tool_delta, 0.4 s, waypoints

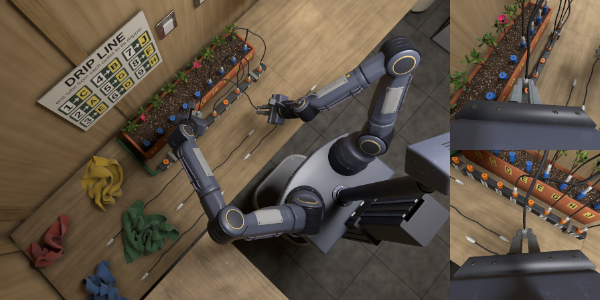R 146 1162 412, -60 76 25, 17 -19 97, 11. L -104 1113 377, 16 77 61, 94 7 -34, 11. Base. Camera 1307, 0 98 21, 100 0 0

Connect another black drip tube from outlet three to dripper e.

R571441553491532532489 L537449544504537486489 B500500500
